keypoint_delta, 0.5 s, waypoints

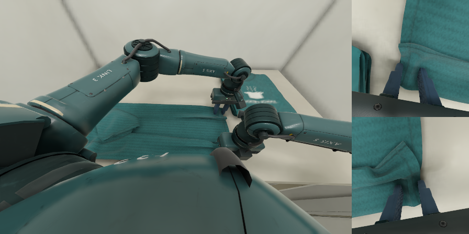R 188 418 154, 0 100 0, 100 0 -3, 27. L 204 418 360, 0 100 1, -100 0 4, 27. Base. Head 20 52. Camera 435, 0 79 62, 100 0 0

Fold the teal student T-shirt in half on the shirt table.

R493503500517500500479500501 L491505501519500498480500499 B500500500 E499500
